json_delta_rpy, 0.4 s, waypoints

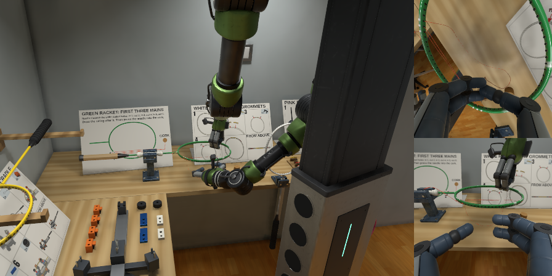R 414 97 911, 92 -30 -24, -28 -95 10, 29, tips 0 -23 130, 12 22 131, -12 22 131. L 542 -20 917, -14 20 -97, 53 -81 -25, 0, tips 0 3 129, 12 -4 131, -12 -4 131. Base. Camera -555 660 1561, 79 -45 -42, -49 -87 3

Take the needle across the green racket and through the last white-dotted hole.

{"right": {"position": {"x": 0.1, "y": 0.1, "z": 0.0}, "thumb": {"thumb_x": 0.0, "thumb_y": -0.1, "thumb_z": -0.6}, "index": {"index_x": 0.0, "index_y": -0.4, "index_z": -0.3}, "middle": {"middle_x": 0.0, "middle_y": -0.2, "middle_z": -0.7}}, "left": {"position": {"x": -20.1, "y": -10.1, "z": -20.0}, "rotation": {"roll": -0.1, "pitch": -0.1, "yaw": 0.0}, "thumb": {"thumb_x": 0.0, "thumb_y": -3.1, "thumb_z": -2.0}, "index": {"index_x": 0.0, "index_y": 3.2, "index_z": -2.0}, "middle": {"middle_x": 0.0, "middle_y": 3.3, "middle_z": -1.7}}, "base": {"forward": -0.1, "left": 0.0, "turn_left": 0.0}}
